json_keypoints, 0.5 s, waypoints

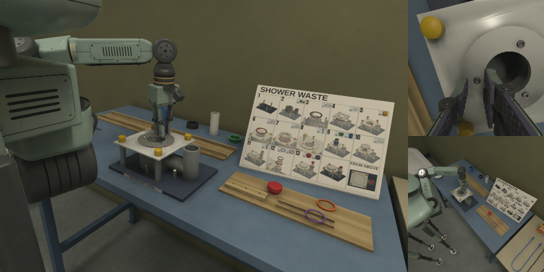R 610 80 970, 0 0 -100, -97 23 0, 20. Base. Camera 40 -398 1252, 81 46 -37, 52 -85 7
{"arm": {"points": [609.8, 79.8, 1090.1, 629.3, 75.3, 970.0, 590.2, 84.4, 970.1]}, "base": [0.0, 0.0, 0.000]}

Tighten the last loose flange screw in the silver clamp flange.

{"arm": {"points": [602.6, 75.8, 1088.1, 614.0, 92.4, 968.1, 591.1, 59.1, 968.1]}, "base": [0.1, 0.4, 0.000]}
